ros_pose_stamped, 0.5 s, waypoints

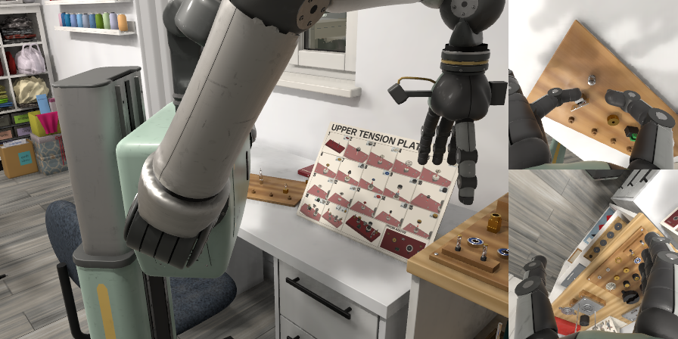R 467 -131 376, 0 0 -100, 0 100 0, 126, tips 0 -75 145, 23 74 147, 0 74 147, -23 74 147. L -99 797 51, 1 0 -100, 97 25 0, 28, tips 0 24 129, 23 -101 131, 0 -22 130, -23 -101 131. Base. Camera 261 -788 629, -12 93 -35, 99 11 -4
right_pose: {position: {x: 0.4666, y: -0.1307, z: 0.3764}, orientation: {x: 0.000, y: -1.000, z: 0.000, w: 0.001}}
right_gripper: {position: 0.1261}
right_thumb: {thumb_x: 0.0000, thumb_y: -0.0753, thumb_z: 0.1451}
right_index: {index_x: 0.0230, index_y: 0.0736, index_z: 0.1467}
right_middle: {middle_x: 0.0000, middle_y: 0.0736, middle_z: 0.1467}
right_ring: {ring_x: -0.0230, ring_y: 0.0736, ring_z: 0.1467}
left_pose: {position: {x: -0.0986, y: 0.7975, z: 0.0512}, orientation: {x: 0.613, y: 0.790, z: 0.000, w: 0.003}}
left_gripper: {position: 0.0285}
left_thumb: {thumb_x: 0.0000, thumb_y: 0.0239, thumb_z: 0.1288}
left_index: {index_x: 0.0230, index_y: -0.1012, index_z: 0.1305}
left_middle: {middle_x: 0.0000, middle_y: -0.0222, middle_z: 0.1302}
left_ring: {ring_x: -0.0230, ring_y: -0.1010, ring_z: 0.1307}
base: {forward: 0.0000, left: 0.0000, turn_left: 0.000}

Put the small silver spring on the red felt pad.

right_pose: {position: {x: 0.4669, y: -0.1308, z: 0.3763}, orientation: {x: 0.000, y: -1.000, z: 0.001, w: 0.000}}
left_pose: {position: {x: -0.1007, y: 0.7948, z: 0.0118}, orientation: {x: 0.614, y: 0.789, z: 0.000, w: -0.003}}
left_gripper: {position: 0.0283}
left_thumb: {thumb_x: 0.0000, thumb_y: 0.0244, thumb_z: 0.1288}
left_index: {index_x: 0.0230, index_y: -0.1028, index_z: 0.1288}
left_middle: {middle_x: 0.0000, middle_y: -0.0223, middle_z: 0.1302}
left_ring: {ring_x: -0.0230, ring_y: -0.1028, ring_z: 0.1289}
